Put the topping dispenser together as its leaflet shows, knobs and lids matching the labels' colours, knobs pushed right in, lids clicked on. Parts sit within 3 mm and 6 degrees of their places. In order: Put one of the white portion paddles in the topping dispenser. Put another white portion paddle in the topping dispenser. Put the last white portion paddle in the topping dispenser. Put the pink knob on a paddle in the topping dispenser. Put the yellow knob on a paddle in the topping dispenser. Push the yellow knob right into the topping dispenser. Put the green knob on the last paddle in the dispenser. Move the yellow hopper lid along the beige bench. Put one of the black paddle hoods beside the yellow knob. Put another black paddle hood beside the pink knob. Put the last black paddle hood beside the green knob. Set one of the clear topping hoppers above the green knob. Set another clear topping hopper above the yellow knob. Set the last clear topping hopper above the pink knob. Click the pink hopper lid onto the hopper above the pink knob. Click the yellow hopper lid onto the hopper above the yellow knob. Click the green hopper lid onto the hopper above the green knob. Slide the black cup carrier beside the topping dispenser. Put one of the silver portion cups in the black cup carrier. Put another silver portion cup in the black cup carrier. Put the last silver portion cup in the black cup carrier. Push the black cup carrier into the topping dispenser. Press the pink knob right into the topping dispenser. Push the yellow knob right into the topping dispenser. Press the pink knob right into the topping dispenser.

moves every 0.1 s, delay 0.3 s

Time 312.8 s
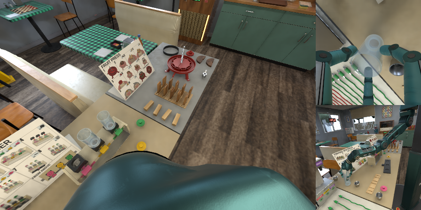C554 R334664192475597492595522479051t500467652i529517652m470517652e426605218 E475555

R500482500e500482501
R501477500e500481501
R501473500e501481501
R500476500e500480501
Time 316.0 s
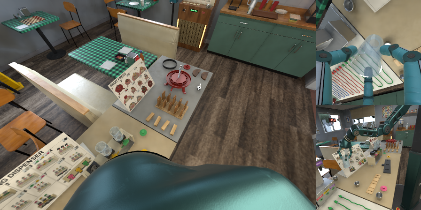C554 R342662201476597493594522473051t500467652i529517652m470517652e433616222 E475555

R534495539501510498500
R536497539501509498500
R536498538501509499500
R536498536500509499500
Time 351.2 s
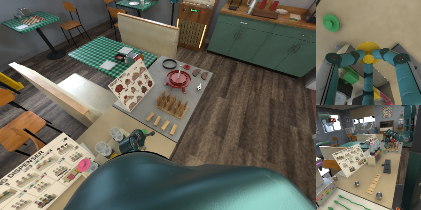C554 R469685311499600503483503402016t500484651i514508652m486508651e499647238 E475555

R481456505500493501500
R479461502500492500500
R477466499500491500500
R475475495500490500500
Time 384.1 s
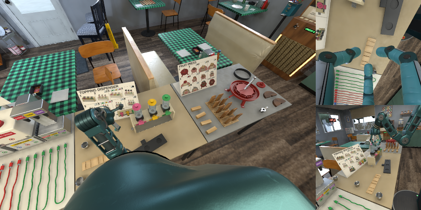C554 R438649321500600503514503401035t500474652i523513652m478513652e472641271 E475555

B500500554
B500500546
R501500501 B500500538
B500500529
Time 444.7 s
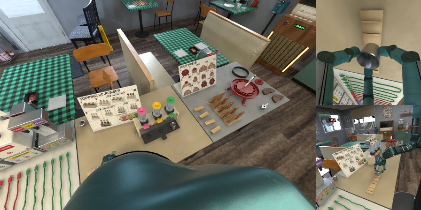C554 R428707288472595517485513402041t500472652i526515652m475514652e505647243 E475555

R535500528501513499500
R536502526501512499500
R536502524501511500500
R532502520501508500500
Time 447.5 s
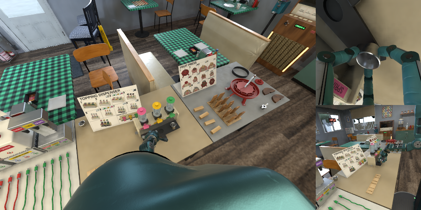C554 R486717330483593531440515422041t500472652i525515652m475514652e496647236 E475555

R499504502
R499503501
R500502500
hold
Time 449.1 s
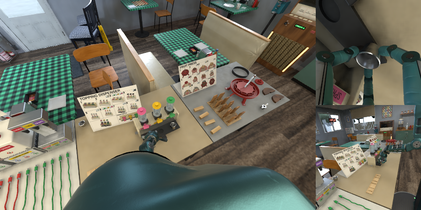C554 R485719330483593531440515422044t500470652i527516652m474515652e496647237 E475555

hold
hold
hold
hold
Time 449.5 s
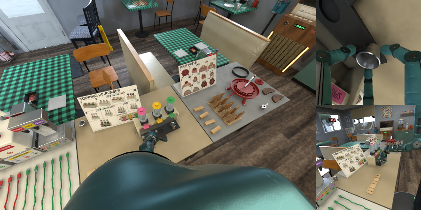C554 R485719330483593531440515422057t500463652i532518652m469518652e496647237 E475555

hold
R500498500
R501495500i501501500m499501500
R501492498
R500488496
R498485493
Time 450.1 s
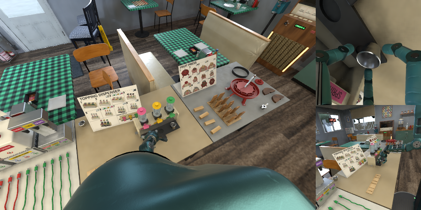C554 R485719330483593531440515422062t500460652i534519652m466519652e496647237 E475555

R496483491
R493482488
R488482485500499500500
R478483484500498500500
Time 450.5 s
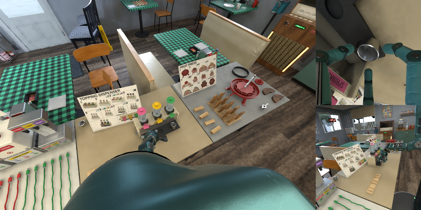C554 R484712328483593531440515422063t500460652i535520652m465520652e497647233 E475555

R469485484499498500500
R464487484499498500500
R461489484499498500500
R460488484499497501500
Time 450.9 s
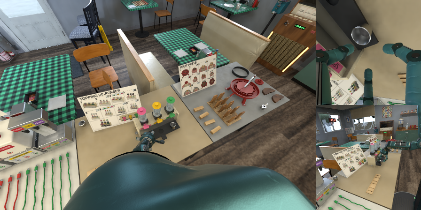C554 R476705321483594531441516421063t500460652i535520652m465520652e502646230 E475555

R460488483499497501500m501500500
R461488483499498501500
R462488483499497500500
R462490485499497500500
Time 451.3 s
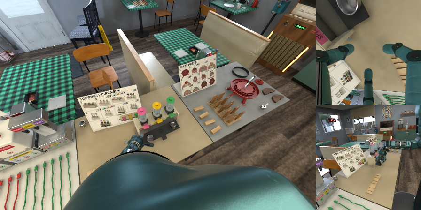C554 R461700315482594530443515419063t500460652i535520652m465520652e505646233 E475555

R462491486499496501500
R462489486499496501500
R463486487500496500500
R463484487500495500500
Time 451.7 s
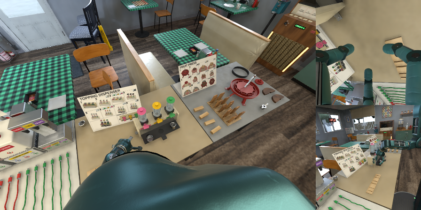C554 R445695308481594529446515417063t500460652i535520652m466520652e503647240 E475555

R463485486500495500500
R463484485500496500500
R462483484501496500500
R461484483501495501500
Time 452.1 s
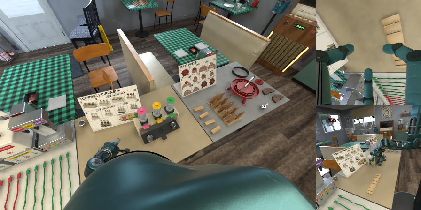C554 R429689301479594528452515414063t500460652i535520652m466520652e494648246 E475555

R460485482501495501500
R462485481501496500500
R464484479501496500500
R465484480501496500500
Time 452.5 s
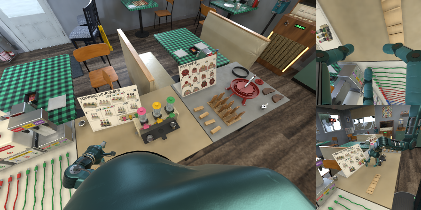C554 R410682293476593529458517411063t500460652i535520652m466520652e479646249 E475555

R467485482501496500500
R474488486500497500500
R483492490500498500500
R492496495
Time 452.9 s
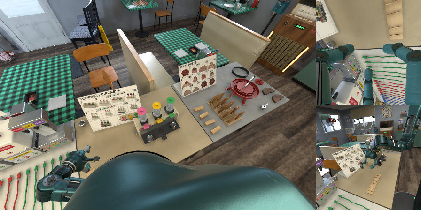C554 R395675285475592529464519409063t500460652i535520652m466520652e466643248 E475555

hold
hold
hold
B503500500
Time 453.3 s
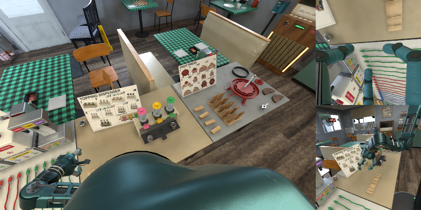C554 R390673282475592529465519408063t500460652i535520652m466520652e462641247 E475555

B513500500
B528500500
B541500500
B551500499
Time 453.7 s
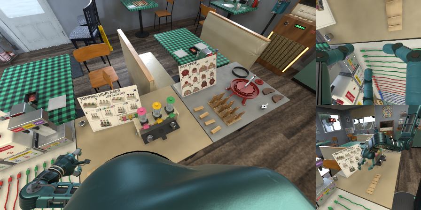C554 R390673282475592529465519408063t500460652i535520652m466520652e461641247 E475555

B558500499
B560500499
B559500500
B553500500
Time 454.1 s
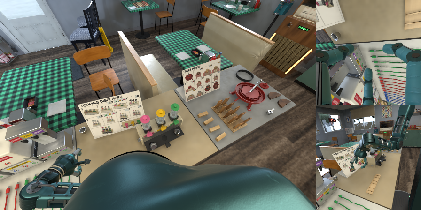C554 R390673282475592529465519408063t500460652i535520652m466520652e463641245 E475555

B544500500
B531500500
R501499498 B517500500
hold
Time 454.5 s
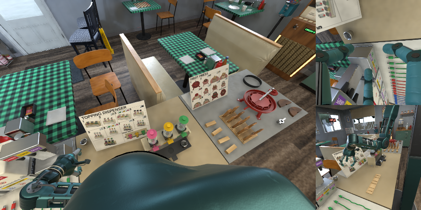C554 R390673282475592529465519408063t500460652i535520652m466520652e463641244 E475555

hold
hold
hold
hold
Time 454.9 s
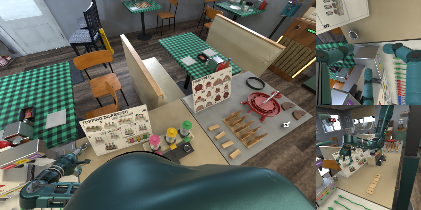C554 R390673282475593528465519408063t500460652i535520652m466520652e462641246 E475555

hold
hold
hold
hold
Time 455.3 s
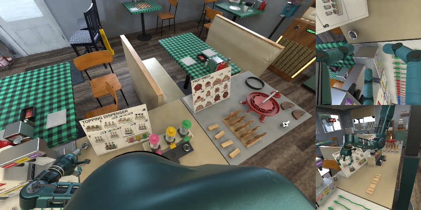C554 R390673282475592529465519408063t500460652i535520652m466520652e462641247 E475555

R500501500
R500507501e500506500
R500514501e500514500
R500520500e500520500
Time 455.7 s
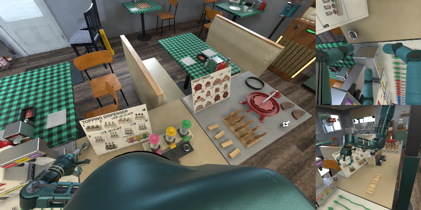C554 R390673282475592529465519408063t500460652i535520652m466520652e461641248 E475555

R500523500e500521500
R500525499e501521500
R500523500e501521500
R500520500e500521500
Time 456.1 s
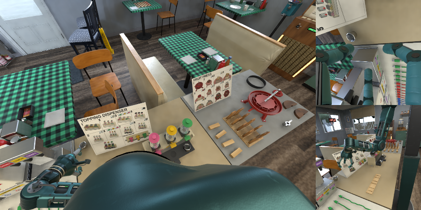C554 R390674282475592529465519408063t500460652i535520652m466520652e462640247 E475555

R500521500e500521500
R500521500e500521500
R500521500e500521500
R500521500e500521500
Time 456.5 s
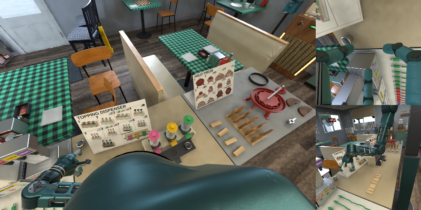C554 R390674282475592529465519408063t500460652i535520652m466520652e462640247 E475555

R500521500e500521500
R500520500e500521500
R500519500e500521500
R500517500e499521500
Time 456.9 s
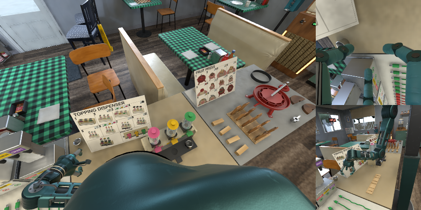C554 R390675282475592529465519408063t500460652i535520652m466520652e462640247 E475555

R500513500e498519500
hold
hold
hold
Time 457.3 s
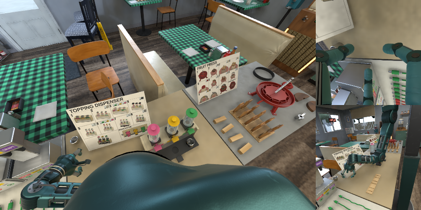C554 R390674282475592529465519408063t500460652i535520652m466520652e462640247 E475555

hold
hold
R495503504500501500500
R489504509
R482504515501502500500t500504499i496498499m504497499
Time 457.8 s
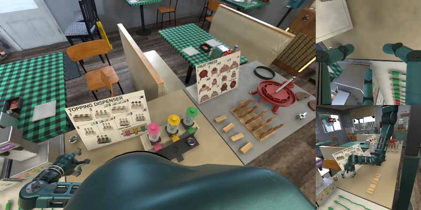C554 R390673282475592529465519408063t500460652i535520652m466520652e461641247 E475555

R478505519501503500500t500501500i499500500m500500501
R476505520501504500500
R477504520500504500500t500498501m498501501
R480503520500503501500
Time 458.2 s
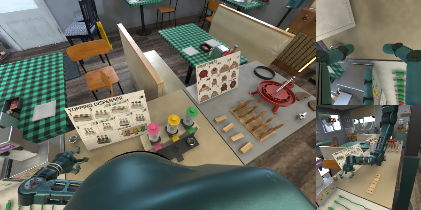C554 R385674286475592530464520409062t500461652i534520652m466519652e457639249 E475555

R485503520501502501500
R488504520501502501500
R489505521501502501500
R490504520501502501500
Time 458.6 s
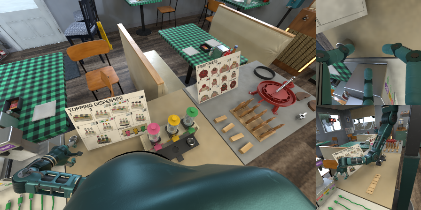C554 R376676295477592531459520411061t500461653i534519652m466520653e447633252 E475555

R492503520500502501500
R493503518500502501500
R495503516500502501500
R496503512500502501500
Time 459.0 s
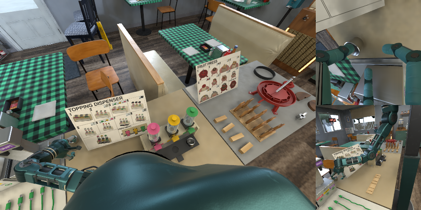C554 R371678303477591534456521413062t500461653i534519652m466520653e441628256 E475555

R497502508500502501500
R499501504
hold
hold
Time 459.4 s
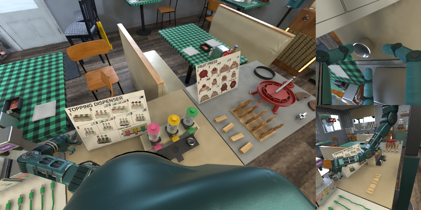C554 R368679310477591534453520414062t500461653i534519652m466520653e437624260 E475555

R500502501
R499504503
R497505505
R496506506500501500500
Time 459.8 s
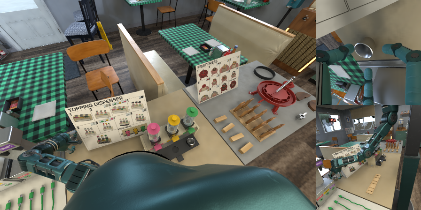C554 R368680311477591534452520415062t500461653i534519652m466520653e436623261 E475555

R496508506
R497507506500501501500t500502500i499499501m501499500
R499507504t500504499i496498500m505497499
R499506503t500503500i499499501m502499500
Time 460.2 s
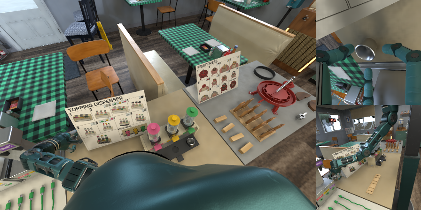C554 R367682314477591534451520415062t500461653i534519652m466520653e434620262 E475555

R499506503t500503499i498499499m503498499
R499506503t500506499i494496498m507496498
R499505502t500501500i499500500m501500500
R499503501t500499501
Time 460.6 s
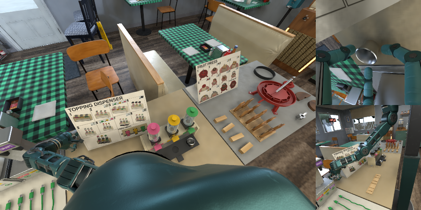C554 R366685315477591535450520415056t500464652i532518653m469518653e431617264 E475555

R500501500t500497501m496502501
hold
Rm499501500
hold
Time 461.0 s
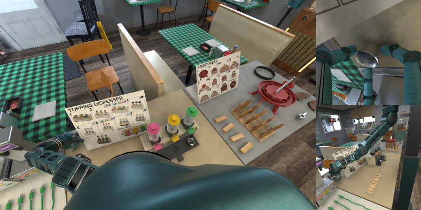C554 R365687316477591534450520415052t500465652i530517652m471517652e429614265 E475555

Rt500503500i498499500m502499500
Rt500505500i496498500m504498500
Rt500505500
Rt500505500i496498500m504498500
Rt500505500i496498500m504498500
Rt500502499i499499499m502499499
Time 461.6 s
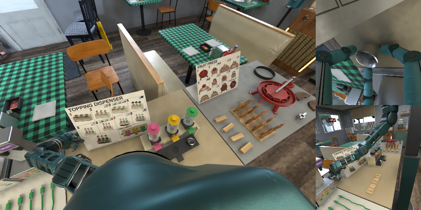C554 R365687316477591534450520415051t500467653i529517652m470517652e429615264 E475555

Rt500504498i495497498m506497498
Rt500507497i491495496m510494496
Rt500509497i490494496m512493496
Rm511494496
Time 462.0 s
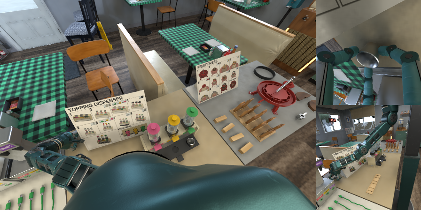C554 R365687316477591535450520415045t500470653i526515653m472516653e429615264 E475555

Ri491495497
hold
hold
R500498500
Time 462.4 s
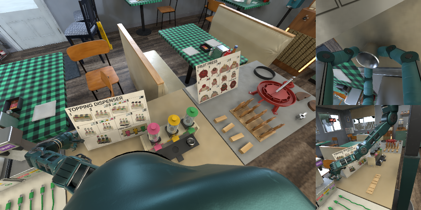C554 R365687316477591534450520415042t500471652i525514652m474515652e429615264 E475555

R501496499
R502495498
R503494495
R504494491
R505495488500499499500
R506497485500498499500
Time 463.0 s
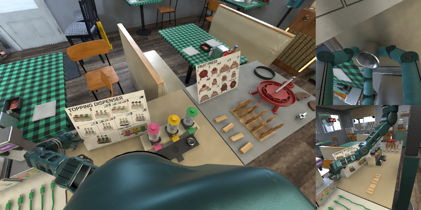C554 R366686316477591535450520415042t500471652i525514652m474515652e431617264 E475555

R507498482500498499500
R510498479500498499500
R512498477500498500500
R513499476500498500500
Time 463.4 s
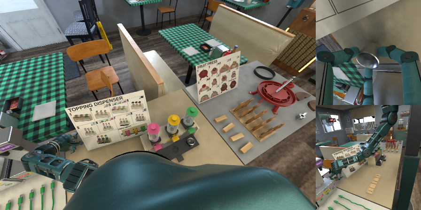C554 R368684311477591534452520415042t500471652i525514652m474515652e435622261 E475555

R513500474500498499500
R515501473500498499500
R515502474
R513501480500499500500
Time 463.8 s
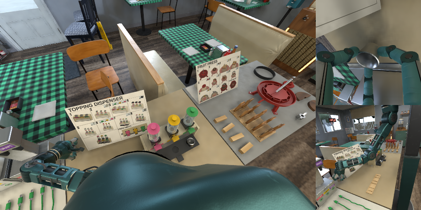C554 R373683301477591533454520413042t500471652i525514652m474515652e443630255 E475555

R509500487
R504500493499499499500
hold
hold
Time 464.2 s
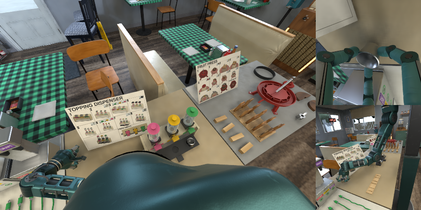C554 R379683291476591533457521412042t500471652i525514652m474515652e450635250 E475555

hold
R500499501
R500495500e500496500
R500487500e501488500
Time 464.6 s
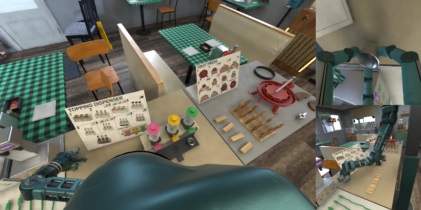C554 R380683289477592532458520412042t500471652i525514652m474515652e451636249 E475555

R500479500e501481500
R501475500e500479500
R501475500e500479500
R500478500e500479500
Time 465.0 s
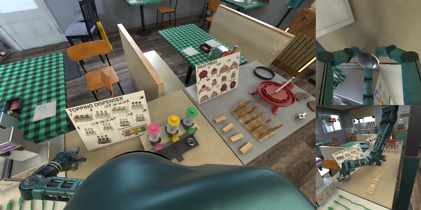C554 R380683289477592532458520412042t500471652i525514652m474515652e451636249 E475555

R500482500e500479500
R500487500e500481500
hold
hold
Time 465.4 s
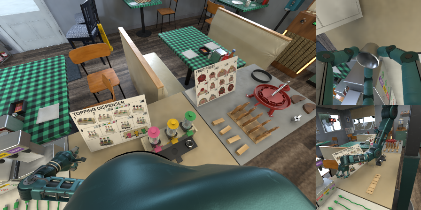C554 R380681289477592532457520412042t500471652i525514652m474515652e451636250 E475555

hold
hold
hold
B498500500
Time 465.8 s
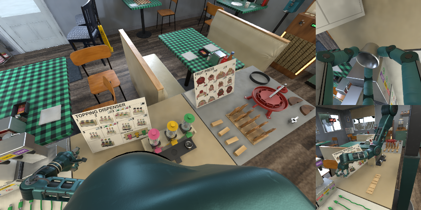C554 R380683289477592532457520412042t500471652i525514652m474515652e451636250 E475555

B489500500
Ri492496497m510493496 B476500500
B462500501
B451500501
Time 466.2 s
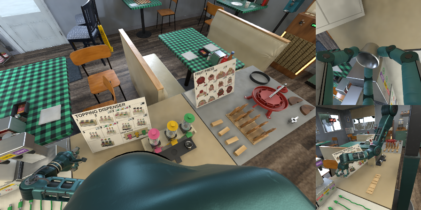C554 R380683288477592532458520412042t500471652i525514652m474515652e451636249 E475555

R502497496501500501500i491496497m510493496 B443500501
Ri491496497m510493496 B439500501
R500500500i492496497m510493496 B440500501
Ri492496497m510493496 B444500501
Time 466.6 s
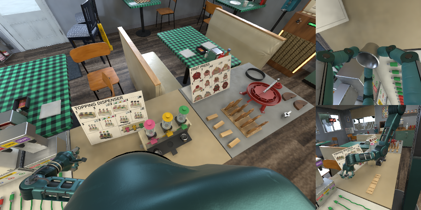C554 R380683289477592532457520412042t500471652i525514652m474515652e450636252 E475555

Ri492496497m510493496 B451500501
Ri491496497m510493496 B461500500
Ri491496497m510493496 B475500500
Ri492496497m510493496 B489500500
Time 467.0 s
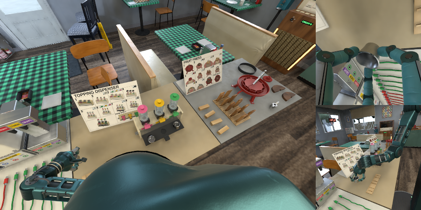C554 R379683289476592533457520412042t500471652i525514652m474515652e450636253 E475555

Ri492496497m510493496
Ri492496497m510492496
Ri492496497m510492496
Ri492496497m510492496
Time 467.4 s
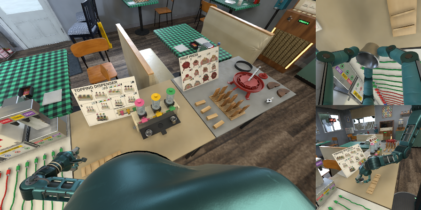C554 R379683289476591533457521412042t500471652i525514652m474515652e451636251 E475555

Ri492496497m510492496
Ri492496497m510492496
Ri492496497m510492496
Ri492496497m510492496
